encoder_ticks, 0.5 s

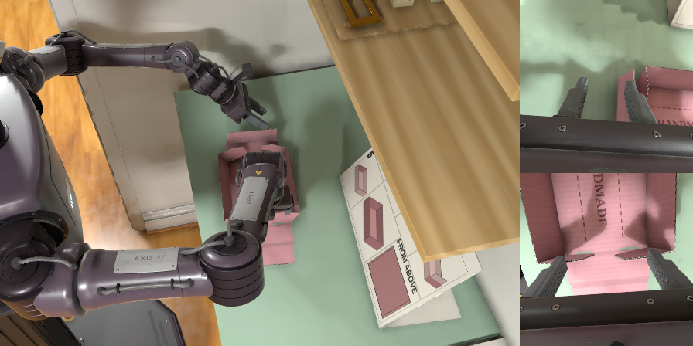R joints 95 22 -115 86 -52 8 -98, 527 -29 74, 7 25 -97, 96 -27 0, 100. L joints 32 50 -38 95 -44 -30 -101, 626 234 95, 65 -23 -73, -25 -96 8, 45. Torso joints 760. Base. Camera 260 -675 1215, 21 54 -81, 93 -36 1
3126,2299,743,3031,1452,2140,933,100,2413,2621,1619,3131,1551,1712,904,45,760,0,0,2048

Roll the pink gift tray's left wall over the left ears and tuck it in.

3110,2287,732,3018,1457,2132,930,60,2372,2580,1665,3084,1536,1874,1000,46,759,0,0,2048
